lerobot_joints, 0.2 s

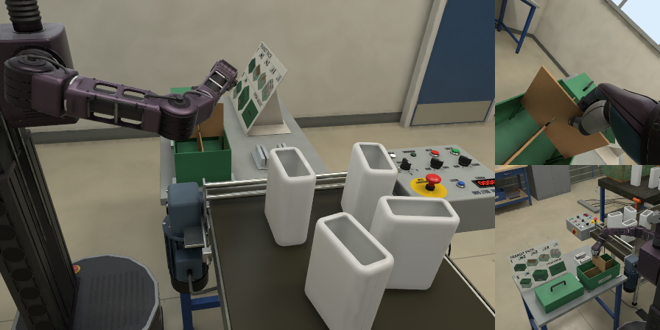R joints 75 17 -77 80 107 -62 -47, 476 106 111, -5 15 -99, -20 97 16, 0, tips 14 34 103, 18 45 106, 4 43 105, -9 40 101, -23 41 91. Torso joints 665. Base. Camera 325 -1007 621, 22 81 -54, 97 -24 3
{"j1.pos": 74.9, "j2.pos": 16.8, "j3.pos": -76.8, "j4.pos": 80.3, "j5.pos": 106.9, "j6.pos": -62.5, "j7.pos": -46.7, "grip.pos": 0, "thumb_x.pos": 13.9, "thumb_y.pos": 33.6, "thumb_z.pos": 103.4, "index_x.pos": 18.2, "index_y.pos": 45.0, "index_z.pos": 106.0, "middle_x.pos": 4.0, "middle_y.pos": 42.9, "middle_z.pos": 104.7, "ring_x.pos": -9.2, "ring_y.pos": 39.5, "ring_z.pos": 101.4, "little_x.pos": -22.7, "little_y.pos": 40.6, "little_z.pos": 90.8, "t1.pos": 665.4, "forward.pos": 0.0, "left.pos": 0.0, "turn_left.pos": 0.0}

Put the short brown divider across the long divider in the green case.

{"j1.pos": 74.2, "j2.pos": 16.7, "j3.pos": -77.0, "j4.pos": 79.9, "j5.pos": 106.5, "j6.pos": -62.2, "j7.pos": -47.3, "grip.pos": 0, "thumb_x.pos": 12.0, "thumb_y.pos": 60.7, "thumb_z.pos": 88.3, "index_x.pos": 15.1, "index_y.pos": 21.7, "index_z.pos": 93.5, "middle_x.pos": 4.1, "middle_y.pos": 37.7, "middle_z.pos": 101.9, "ring_x.pos": -8.8, "ring_y.pos": 34.9, "ring_z.pos": 99.0, "little_x.pos": -23.5, "little_y.pos": 41.3, "little_z.pos": 91.6, "t1.pos": 665.4, "forward.pos": -0.2, "left.pos": -0.1, "turn_left.pos": 0.0}
